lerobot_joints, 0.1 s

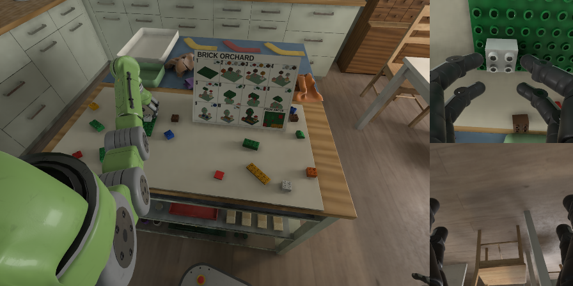R joints 52 -13 38 93 122 137 67, 306 -527 824, 3 -21 -98, 99 12 0, 126, tips 18 -74 147, 18 74 147, -18 74 147, -18 -74 147. L joints 37 46 17 44 42 -117 -66, 601 569 904, 19 7 -98, -35 94 0, 38, tips 18 27 146, 18 -27 146, -18 -26 147, -18 27 147. Torso joints 675. Base. Head 23 51. Camera 103 30 1516, 58 24 -78, 38 -92 0
{"right_j1.pos": 52.1, "right_j2.pos": -12.8, "right_j3.pos": 37.7, "right_j4.pos": 93.0, "right_j5.pos": 122.2, "right_j6.pos": 136.8, "right_j7.pos": 66.9, "right_grip.pos": 100, "right_thumb_x.pos": 18.4, "right_thumb_y.pos": -73.9, "right_thumb_z.pos": 146.7, "right_index_x.pos": 18.4, "right_index_y.pos": 73.7, "right_index_z.pos": 146.7, "right_middle_x.pos": -18.4, "right_middle_y.pos": 73.7, "right_middle_z.pos": 146.7, "right_ring_x.pos": -18.4, "right_ring_y.pos": -73.7, "right_ring_z.pos": 146.7, "left_j1.pos": 36.8, "left_j2.pos": 45.6, "left_j3.pos": 17.3, "left_j4.pos": 43.6, "left_j5.pos": 42.4, "left_j6.pos": -117.2, "left_j7.pos": -66.4, "left_grip.pos": 30, "left_thumb_x.pos": 18.3, "left_thumb_y.pos": 27.3, "left_thumb_z.pos": 146.1, "left_index_x.pos": 18.4, "left_index_y.pos": -27.1, "left_index_z.pos": 146.3, "left_middle_x.pos": -18.4, "left_middle_y.pos": -26.5, "left_middle_z.pos": 146.6, "left_ring_x.pos": -18.4, "left_ring_y.pos": 26.6, "left_ring_z.pos": 146.6, "t1.pos": 675.3, "forward.pos": 0.0, "left.pos": 0.0, "turn_left.pos": 0.0, "pan.pos": 22.5, "tilt.pos": 51.4}

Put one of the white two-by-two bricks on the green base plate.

{"right_j1.pos": 52.1, "right_j2.pos": -12.8, "right_j3.pos": 37.6, "right_j4.pos": 93.0, "right_j5.pos": 122.2, "right_j6.pos": 136.7, "right_j7.pos": 66.9, "right_grip.pos": 100, "right_thumb_x.pos": 18.4, "right_thumb_y.pos": -73.8, "right_thumb_z.pos": 146.7, "right_index_x.pos": 18.4, "right_index_y.pos": 73.6, "right_index_z.pos": 146.7, "right_middle_x.pos": -18.4, "right_middle_y.pos": 73.6, "right_middle_z.pos": 146.7, "right_ring_x.pos": -18.4, "right_ring_y.pos": -73.6, "right_ring_z.pos": 146.7, "left_j1.pos": 36.8, "left_j2.pos": 45.8, "left_j3.pos": 18.6, "left_j4.pos": 43.5, "left_j5.pos": 43.5, "left_j6.pos": -119.2, "left_j7.pos": -65.3, "left_grip.pos": 25, "left_thumb_x.pos": 18.3, "left_thumb_y.pos": 21.3, "left_thumb_z.pos": 146.1, "left_index_x.pos": 18.4, "left_index_y.pos": -23.1, "left_index_z.pos": 146.3, "left_middle_x.pos": -18.4, "left_middle_y.pos": -21.4, "left_middle_z.pos": 146.6, "left_ring_x.pos": -18.4, "left_ring_y.pos": 21.6, "left_ring_z.pos": 146.6, "t1.pos": 675.3, "forward.pos": 0.1, "left.pos": 0.0, "turn_left.pos": 0.0, "pan.pos": 22.5, "tilt.pos": 51.4}
